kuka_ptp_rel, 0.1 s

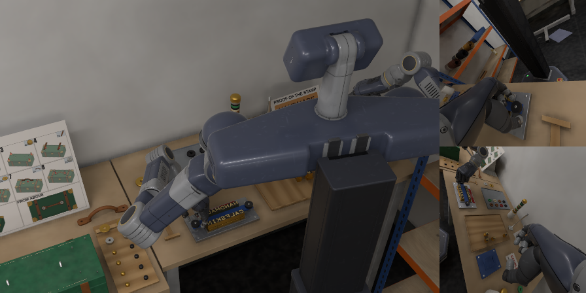R joints 87 71 -74 108 97 -80 -33, 400 -298 1106, 0 0 -100, 62 78 0, 20, tips 17 22 106, 17 71 107, 6 44 75, -10 40 66, -22 39 60. L joints 76 45 -98 82 80 -97 -117, 307 250 845, -3 -3 -100, 64 76 -5, 23, tips 15 -19 124, 15 -72 125, 7 -44 74, -10 -40 66, -21 -39 60. Torso joints 685. Base. Camera -804 438 2147, 73 -17 -66, -23 -97 0

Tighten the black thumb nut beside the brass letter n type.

L: GRIP(18.6)
L: SET_thumb({thumb_x -0.8, thumb_y 2.9, thumb_z 0.5})
L: SET_index({index_x -0.9, index_y -2.1, index_z 0.4})
L: SET_middle({middle_x -0.5, middle_y -0.5, middle_z 1.6})
L: SET_ring({ring_x 0.0, ring_y 0.0, ring_z 1.9})
L: SET_little({little_x 0.1, little_y 0.4, little_z 1.6})
